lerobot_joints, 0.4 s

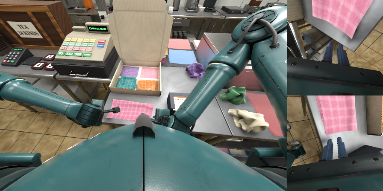R joints 103 10 -136 141 -148 72 62, 304 -58 43, 51 16 -85, 86 -9 50, 14. L joints 93 46 -132 139 -147 87 16, 354 231 38, 51 26 -82, -86 8 -50, 14. Torso joints 435. Base. Head 0 52. Camera 104 0 496, 62 0 -79, 0 -100 0
{"right_j1.pos": 102.8, "right_j2.pos": 10.1, "right_j3.pos": -135.9, "right_j4.pos": 141.0, "right_j5.pos": -148.3, "right_j6.pos": 72.4, "right_j7.pos": 61.7, "right_grip.pos": 12, "left_j1.pos": 93.3, "left_j2.pos": 45.7, "left_j3.pos": -131.5, "left_j4.pos": 139.3, "left_j5.pos": -147.3, "left_j6.pos": 86.9, "left_j7.pos": 16.5, "left_grip.pos": 13, "t1.pos": 435.3, "forward.pos": 0.0, "left.pos": 0.0, "turn_left.pos": 0.0, "pan.pos": 0.0, "tilt.pos": 52.0}

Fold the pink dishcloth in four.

{"right_j1.pos": 103.1, "right_j2.pos": 11.5, "right_j3.pos": -135.4, "right_j4.pos": 140.8, "right_j5.pos": -147.8, "right_j6.pos": 70.5, "right_j7.pos": 57.0, "right_grip.pos": 32, "left_j1.pos": 94.0, "left_j2.pos": 49.9, "left_j3.pos": -129.6, "left_j4.pos": 139.8, "left_j5.pos": -146.6, "left_j6.pos": 83.0, "left_j7.pos": 12.4, "left_grip.pos": 20, "t1.pos": 435.1, "forward.pos": -0.2, "left.pos": 0.0, "turn_left.pos": 0.0, "pan.pos": -0.1, "tilt.pos": 51.9}
